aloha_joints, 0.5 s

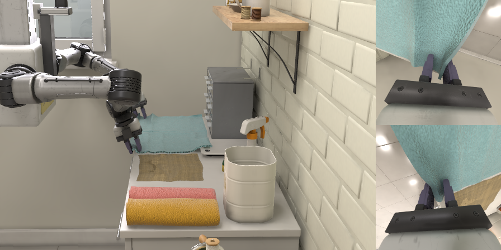R joints 96 19 -117 124 61 -73 22, 411 -36 832, 34 -1 -94, 94 0 34, 23. L joints 72 84 -91 127 61 -63 -40, 411 404 832, 33 0 -94, -94 0 -33, 23. Torso joints 246. Base. Camera 538 -1895 1481, 4 96 -29, 100 -3 1
[1.253, 1.462, -1.590, 2.213, 1.069, -1.094, -0.691, 0.25, 1.682, 0.328, -2.036, 2.165, 1.068, -1.277, 0.391, 0.25, 0.246, 0.000, 0.000, 0.000]

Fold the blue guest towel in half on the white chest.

[1.253, 1.459, -1.588, 2.212, 1.070, -1.097, -0.691, 0.16, 1.682, 0.330, -2.035, 2.164, 1.070, -1.276, 0.390, 0.16, 0.246, 0.000, 0.000, 0.000]
